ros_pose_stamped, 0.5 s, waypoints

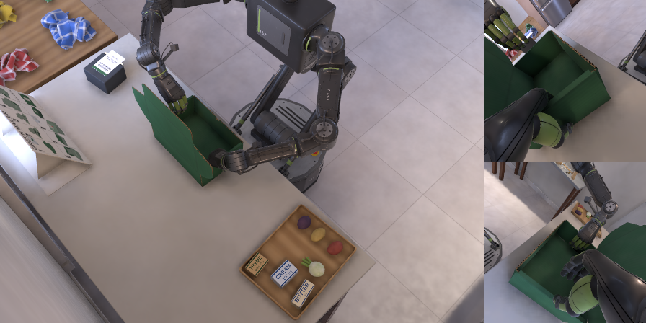R 496 -92 916, 3 0 -100, -3 100 0, 36, tips 15 21 124, 21 72 126, 4 73 125, -13 73 121, -27 75 109. L 519 174 804, 2 3 -100, 7 100 3, 3, tips 17 -41 121, 20 -59 124, 5 -59 123, -13 -59 121, -27 -60 108. Base. Camera 1149 891 2506, -36 -35 -87, -72 70 1
right_pose: {position: {x: 0.4960, y: -0.0923, z: 0.9156}, orientation: {x: -0.017, y: 1.000, z: 0.001, w: 0.014}}
right_gripper: {position: 0.0360}
right_thumb: {thumb_x: 0.0154, thumb_y: 0.0212, thumb_z: 0.1244}
right_index: {index_x: 0.0213, index_y: 0.0715, index_z: 0.1257}
right_middle: {middle_x: 0.0039, middle_y: 0.0728, middle_z: 0.1253}
right_ring: {ring_x: -0.0128, ring_y: 0.0726, ring_z: 0.1212}
right_little: {little_x: -0.0273, little_y: 0.0746, little_z: 0.1093}
left_pose: {position: {x: 0.5188, y: 0.1738, z: 0.8044}, orientation: {x: 0.036, y: 0.999, z: 0.013, w: 0.008}}
left_gripper: {position: 0.0030}
left_thumb: {thumb_x: 0.0170, thumb_y: -0.0411, thumb_z: 0.1214}
left_index: {index_x: 0.0196, index_y: -0.0590, index_z: 0.1236}
left_middle: {middle_x: 0.0046, middle_y: -0.0592, middle_z: 0.1225}
left_ring: {ring_x: -0.0127, ring_y: -0.0588, ring_z: 0.1209}
left_little: {little_x: -0.0267, little_y: -0.0597, little_z: 0.1084}
base: {forward: 0.0000, left: 0.0000, turn_left: 0.000}

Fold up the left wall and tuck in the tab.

right_pose: {position: {x: 0.4808, y: -0.0393, z: 0.9196}, orientation: {x: 0.150, y: 0.989, z: 0.008, w: 0.011}}
right_gripper: {position: 0.0243}
right_thumb: {thumb_x: 0.0154, thumb_y: 0.0270, thumb_z: 0.1239}
right_index: {index_x: 0.0213, index_y: 0.0671, index_z: 0.1251}
right_middle: {middle_x: 0.0040, middle_y: 0.0689, middle_z: 0.1250}
right_ring: {ring_x: -0.0127, ring_y: 0.0693, ring_z: 0.1211}
right_little: {little_x: -0.0273, little_y: 0.0714, little_z: 0.1093}
left_pose: {position: {x: 0.5192, y: 0.1747, z: 0.7923}, orientation: {x: 0.032, y: 0.999, z: 0.018, w: 0.005}}
left_gripper: {position: 0.0000}
left_thumb: {thumb_x: 0.0208, thumb_y: -0.0754, thumb_z: 0.1007}
left_index: {index_x: 0.0197, index_y: -0.0411, index_z: 0.1163}
left_middle: {middle_x: 0.0048, middle_y: -0.0525, middle_z: 0.1201}
left_ring: {ring_x: -0.0122, ring_y: -0.0543, ring_z: 0.1194}
left_little: {little_x: -0.0266, little_y: -0.0595, little_z: 0.1084}
base: {forward: 0.0000, left: -0.0001, turn_left: 0.000}
